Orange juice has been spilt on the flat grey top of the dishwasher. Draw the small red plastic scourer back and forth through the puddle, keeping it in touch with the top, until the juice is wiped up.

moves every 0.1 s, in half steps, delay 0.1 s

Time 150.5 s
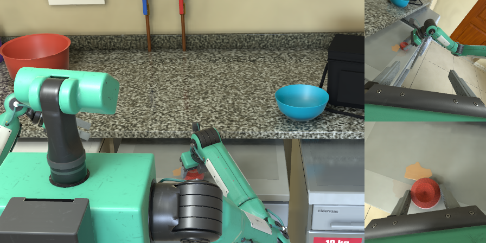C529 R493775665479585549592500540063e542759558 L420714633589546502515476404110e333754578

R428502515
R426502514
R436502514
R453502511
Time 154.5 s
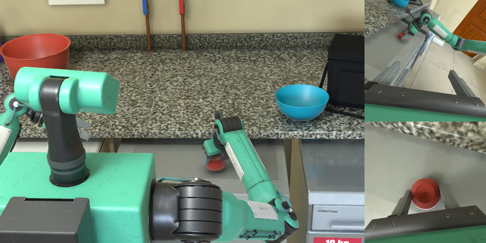C529 R515773678479584549592500540062e548749564 L420714633589546502515476404110e333754578

R590498501
R592498502
R592502502
R581506502
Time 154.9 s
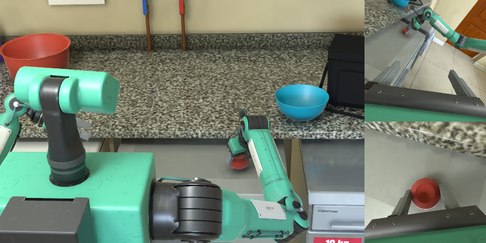C529 R535773679478584549592500540062e554746562 L420714633589546502515476404110e333754578

R568508501499502498500
R548508501
R529508501
R511504500
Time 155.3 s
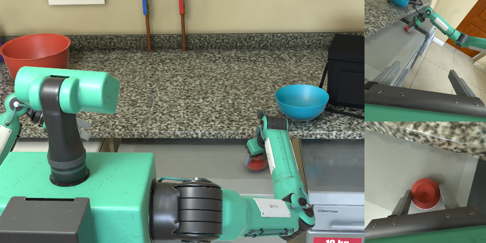C529 R547775680479585549592500540062e557742561 L420714633589546502515476404110e333754578

R502500499
R499498498
hold
R499498498500500500522
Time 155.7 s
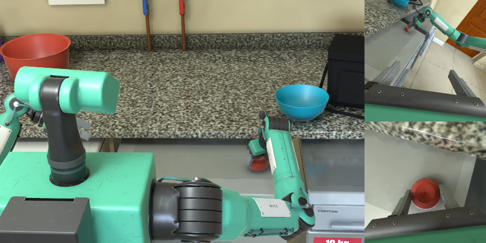C529 R548776680479585549592500539062e558742561 L420714633589546502515476404110e333754578

hold
hold
hold
R500494496500500500510
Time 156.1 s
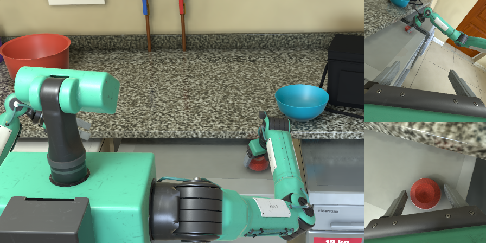C529 R548776681479585549592500539084e558742561 L420714633589546502515476404110e333754578

R503476486
R509456475500500500505e514498487
R516432461e526492478
R516416452500500500506e535484474
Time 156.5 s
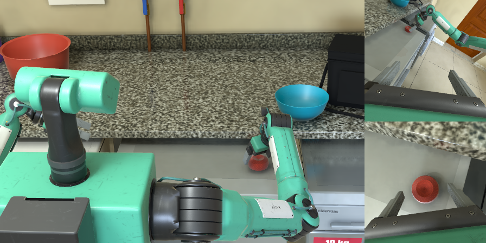C529 R550770677479585549592500539099e560742559 L420714633589546502515476404110e333754578

R519406448e537476475
R518410451500500500505e533476480
R515422459
R510438467
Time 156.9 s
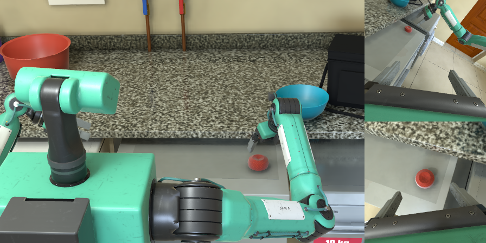C529 R554751667480584550592499539110e568738553 L420714633589546502515476404110e333754578

R506466482
R501486493
hold
hold
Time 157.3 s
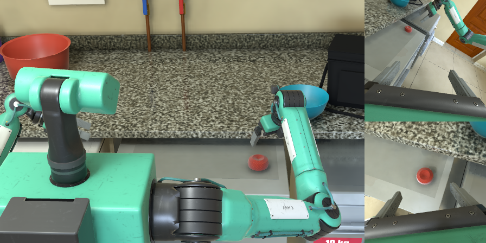C529 R556745664479584549592499539110e571735551 L420714633589546502515476404110e333754578

hold
hold
hold
hold
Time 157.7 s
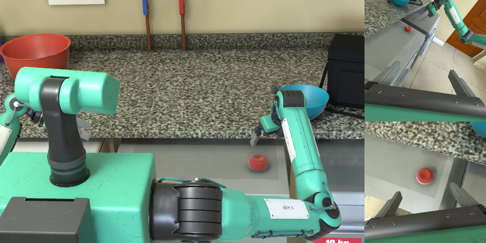C529 R556745664479584549592499539110e571735551 L420714633589546502515476404110e333754578

hold
hold
hold
hold
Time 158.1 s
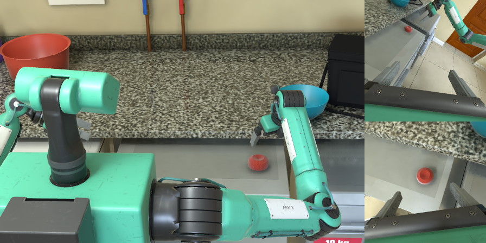C529 R556745664479584549592500539110e571735551 L420714633589546502515476404110e333754578

hold
hold
hold
hold
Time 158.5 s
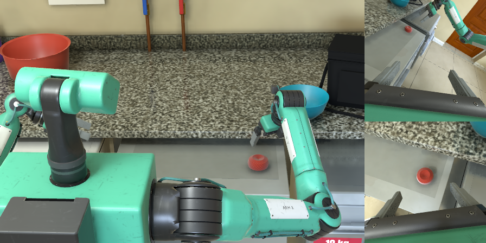C529 R556745664479584549592500539110e571735551 L420714633589546502515476404110e333754578

done
